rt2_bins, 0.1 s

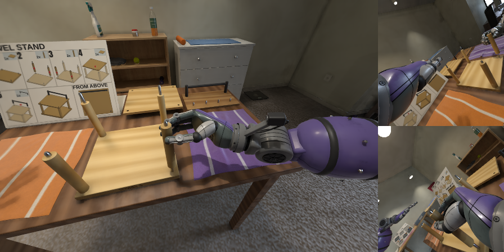R 440 -19 155, -24 97 -1, 97 24 7, 16, tips 15 30 125, 21 61 126, 4 61 125, -13 59 122. L 466 379 204, 29 -24 -93, -71 59 -38, 29, tips 56 -104 74, 27 -143 97, 5 -153 102, -17 -145 98. Base. Head -12 40. Camera 226 -18 352, 75 -16 -64, -21 -98 0

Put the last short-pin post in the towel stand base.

0 128 128 127 128 128 128 252 128 128 128 128 128 128 128 128 128 128 128 128 128 128 128 128 128 128 177 128 128 128 128 128 128 128 128 128 128 128 128 128 128 128 128 128
